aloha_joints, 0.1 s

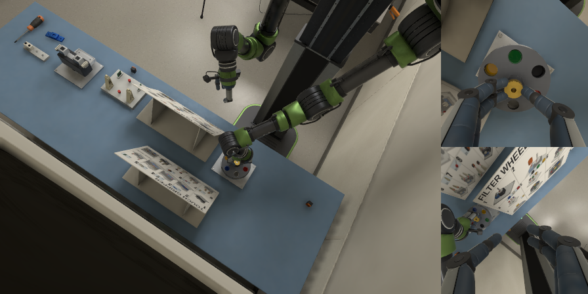R joints 13 -2 141 38 -113 140, 398 -230 389, 0 0 -100, -64 -77 0, 41, tips 0 -30 145, 12 29 147, -12 29 147. L joints -35 34 39 -17 -109 -27, 506 -44 110, 0 -1 -100, -47 88 -1, 19, tips 0 19 145, 12 -18 146, -12 -16 146. Torso joints 834. Base. Camera 935 -25 1328, -34 -10 -93, -53 84 11
[-0.617, 0.599, 0.686, -0.300, -1.906, -0.475, 0.15, 0.000, 0.019, 0.145, 0.012, -0.018, 0.146, -0.012, -0.016, 0.146, 0.227, -0.040, 2.465, 0.670, -1.969, 2.450, 0.33, 0.000, -0.030, 0.145, 0.012, 0.029, 0.147, -0.012, 0.029, 0.147, 0.834, 0.000, 0.000, 0.000]

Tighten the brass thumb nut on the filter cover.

[-0.684, 0.458, 0.923, -0.611, -1.724, -1.077, 0.03, 0.000, -0.012, 0.128, 0.012, 0.008, 0.135, -0.012, 0.005, 0.136, 0.228, -0.041, 2.465, 0.671, -1.969, 2.450, 0.33, 0.000, -0.030, 0.146, 0.012, 0.029, 0.147, -0.012, 0.029, 0.147, 0.834, 0.000, 0.000, 0.000]
